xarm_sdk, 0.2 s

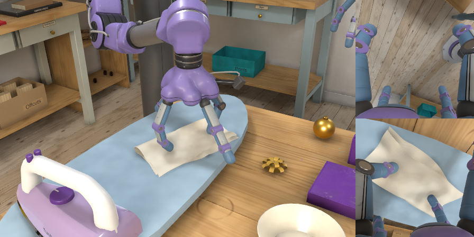R 655 -394 72, 0 0 -100, -12 -99 0, 100, tips 0 -60 179, 144 0 159, 0 60 179, -144 0 159. L 736 258 194, 0 0 -100, 0 -100 0, 195, tips 0 110 179, 110 0 179, 0 -110 179, -110 0 179. Camera 1244 -911 551, -68 55 -48, 65 76 -4
right.set_servo_cartesian([655.2, -393.9, 72.4, 180.0, 0.1, -6.9])
right.set_gripper_position(434)
right.move_thumb(0.0, -59.7, 178.7)
right.move_index(144.1, 0.0, 159.4)
right.move_middle(0.2, 59.7, 178.7)
right.move_ring(-144.5, 0.0, 159.0)
left.set_servo_cartesian([736.4, 258.2, 193.6, -180.0, 0.0, 0.0])
left.set_gripper_position(850)
left.move_thumb(0.0, 109.8, 178.8)
left.move_index(109.9, 0.0, 178.8)
left.move_middle(0.0, -109.9, 178.8)
left.move_ring(-109.9, 0.0, 178.8)

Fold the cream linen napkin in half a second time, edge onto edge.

right.set_servo_cartesian([655.2, -393.9, 66.4, 179.9, 0.0, -6.9])
right.set_gripper_position(435)
right.move_thumb(0.0, -59.8, 178.5)
right.move_index(146.3, 0.0, 157.8)
right.move_middle(0.2, 59.8, 178.6)
right.move_ring(-145.9, 0.0, 158.1)
left.set_servo_cartesian([736.3, 258.0, 193.6, -180.0, 0.0, 0.0])
